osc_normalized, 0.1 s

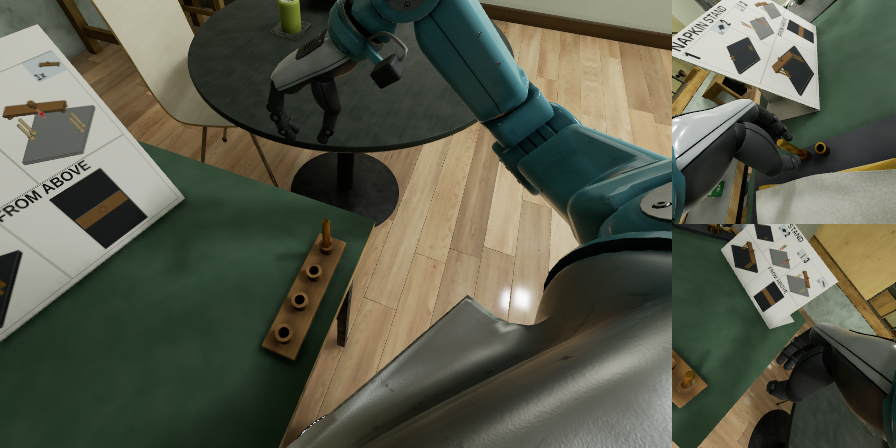R 475 -228 167, 0 0 -100, 76 65 0, 30, tips 15 25 124, 21 69 126, 4 70 125. L 504 463 73, 0 -1 -100, -77 64 0, 24, tips 15 -27 124, 22 -66 126, 4 -66 125. Base. Head -37 56. Camera 159 -43 469, 45 -34 -83, -60 -80 0

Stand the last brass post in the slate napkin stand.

[0.000, 0.000, 0.000, 0.000, 0.000, 0.000, 0.38, 0.000, 0.000, 0.000, 0.000, 0.000, 0.000, 0.000, 0.000, 0.000, 0.000, 0.000, 0.056, 0.000, 0.000, 0.000, 0.51, 0.000, 0.000, 0.000, 0.000, 0.000, 0.000, 0.000, 0.000, 0.000, 0.000, 0.000, 0.000, 0.000, 0.000]
